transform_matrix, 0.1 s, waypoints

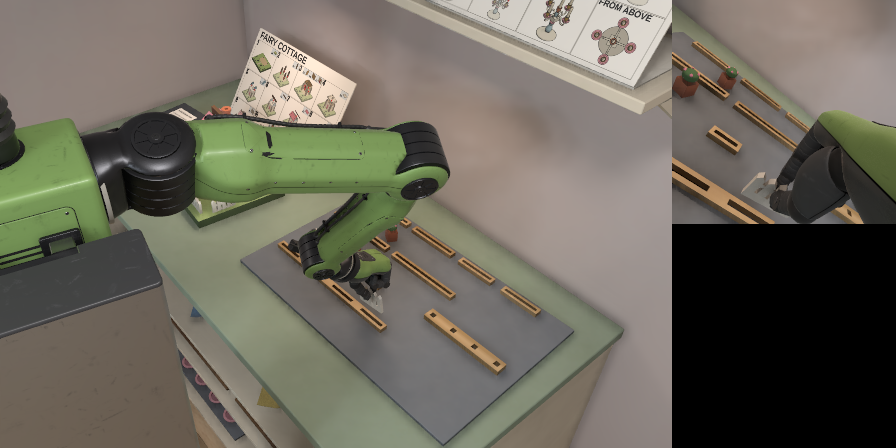R 165 -543 915, -2 -15 -99, 22 -97 14, 0, tips 15 38 124, 16 54 125, 7 45 62, -11 43 56. Base. Camera -618 -57 1859, 68 -35 -64, -46 -89 1
matrix: 0.975 0.221 -0.023 0.165 0.216 -0.965 -0.148 -0.543 -0.055 0.139 -0.989 0.915; gripper: 0.000; thumb: 0.015 0.038 0.124; index: 0.016 0.054 0.125; middle: 0.007 0.045 0.062; ring: -0.011 0.043 0.056
base: 0.000 0.000 0.000

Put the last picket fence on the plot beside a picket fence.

matrix: 0.976 0.218 -0.023 0.165 0.213 -0.967 -0.138 -0.543 -0.053 0.130 -0.990 0.915; thumb: 0.016 0.049 0.120; index: 0.018 0.043 0.120; ring: -0.010 0.043 0.056
